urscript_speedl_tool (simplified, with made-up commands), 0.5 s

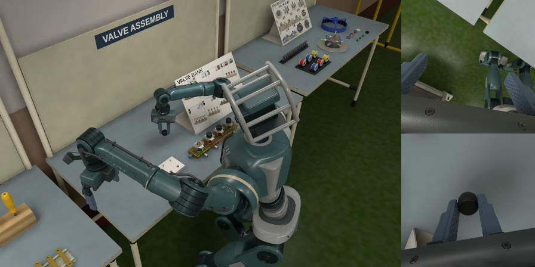R -177 1136 1312, 0 100 0, -100 0 6, 27. L -294 851 699, 0 100 0, 38 0 92, 110. Base. Camera 2039, 0 66 75, 100 0 0

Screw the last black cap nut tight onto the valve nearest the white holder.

right: speedl(in_tool([0.072, -0.201, -0.034, 0.01, -0.01, -1.90]), a=5)
right: rq_move(207)
left: speedl(in_tool([0.000, 0.000, 0.000, 0.00, 0.00, 0.00]), a=5)
left: rq_move(0)
set_base([0.000, 0.000, 0.000])
